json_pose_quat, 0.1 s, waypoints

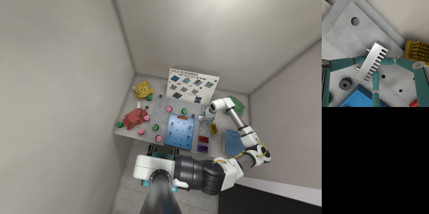R 465 -319 823, 0 0 -100, -99 -15 0, 34, tips 0 -31 199, 17 11 198, -17 11 198. Base. Camera 43 0 1919, 40 7 -92, 16 -99 -1
{"arm": {"position": [0.465, -0.319, 0.823], "rotation": [0.002, 0.758, -0.652, -0.001], "gripper": 0.034, "thumb": [0.000, -0.031, 0.199], "index": [0.017, 0.011, 0.198], "middle": [-0.017, 0.011, 0.198]}, "base": [0.000, 0.000, 0.000]}

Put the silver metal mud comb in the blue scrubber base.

{"arm": {"position": [0.498, -0.334, 0.823], "rotation": [-0.002, 0.709, -0.705, 0.000], "gripper": 0.016, "thumb": [0.000, -0.014, 0.195], "index": [0.005, 0.003, 0.193], "middle": [-0.006, 0.003, 0.193]}, "base": [0.001, 0.000, 0.000]}
